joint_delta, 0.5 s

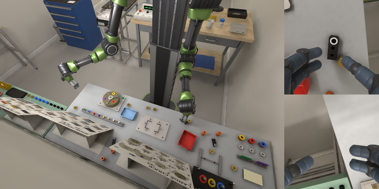R joints 33 17 69 -37 -70 -109, 486 -553 951, 0 0 -100, 9 100 0, 50, tips 0 -34 131, 12 33 132, -12 33 132. L joints 23 -13 96 -24 -111 -37, 299 360 906, 8 5 -100, -98 21 -7, 30, tips 0 24 146, 12 -23 146, -12 -23 146. Torso joints 841. Base. Camera 798 337 1808, -48 -32 -81, -50 86 -4

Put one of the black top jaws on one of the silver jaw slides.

R500500500500500500501t500500500i500500500m500501500 L502528446501494494499t500500500i500500500m500499500 B500500500
